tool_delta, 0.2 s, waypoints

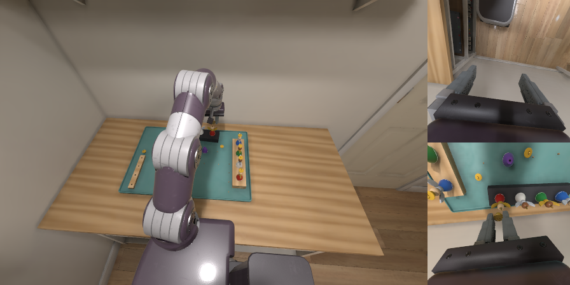R -1 640 637, -1 98 21, -100 -1 -1, 20. L -468 521 -132, 0 100 0, -7 0 -100, 94. Base. Head -86 52. Camera 1596, 0 79 61, 100 0 0

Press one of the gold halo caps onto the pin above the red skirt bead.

R492505513500499500492 L500500500500500500500 B500500500 E501500
